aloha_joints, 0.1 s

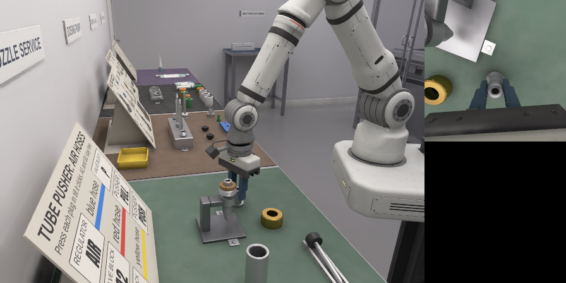R joints -27 32 119 0 28 -21, 472 206 36, 1 0 -100, 75 -67 1, 27. Torso joints 539. Base. Camera 425 1010 508, 13 -92 -37, -99 -14 0
[-0.466, 0.561, 2.073, -0.007, 0.495, -0.370, 0.24, 0.539, 0.000, 0.000, 0.000]

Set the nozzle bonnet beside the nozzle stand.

[-0.467, 0.568, 2.068, -0.010, 0.498, -0.367, 0.00, 0.539, 0.000, 0.000, 0.000]
